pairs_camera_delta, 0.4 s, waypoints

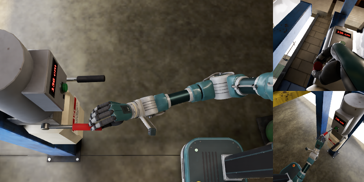R -143 126 918, -89 45 1, -17 -32 -93, 17, tips 15 31 124, 21 61 126, 5 65 126, -12 55 121, -28 56 109. Camera 2050, 0 -32 -95

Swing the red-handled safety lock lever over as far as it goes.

position x=-3 y=+7 z=+16 rotation rx=+0.1 ry=-1.0 rz=+0.3 grip=-16 thumb thumb_x=+7 thumb_y=+38 thumb_z=-19 index index_x=-2 index_y=-27 index_z=-13 middle middle_x=+0 middle_y=-18 middle_z=-7 ring ring_x=+0 ring_y=+1 ring_z=+0 little little_x=+0 little_y=+1 little_z=+0
